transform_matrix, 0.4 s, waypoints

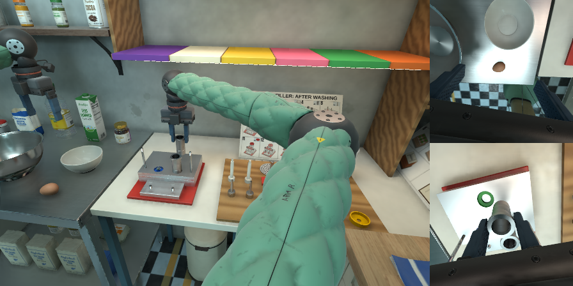R 863 72 153, 0 0 -100, 19 -98 0, 40. L 674 459 269, 0 0 -100, 0 -100 0, 110. Base. Camera 202 -290 551, 83 28 -49, 32 -95 1
right matrix: 0.982 0.190 0.001 0.863 0.190 -0.982 -0.002 0.072 0.000 0.002 -1.000 0.153; gripper: 0.040
left matrix: 1.000 0.001 -0.002 0.674 0.001 -1.000 0.000 0.459 -0.002 0.000 -1.000 0.269; gripper: 0.110
base: 0.000 0.000 0.000

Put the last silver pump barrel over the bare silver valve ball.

right matrix: 0.982 0.191 -0.001 0.796 0.191 -0.982 0.001 0.120 -0.001 -0.001 -1.000 0.149; gripper: 0.030
left matrix: 1.000 0.001 -0.002 0.674 0.001 -1.000 0.001 0.459 -0.002 -0.001 -1.000 0.270
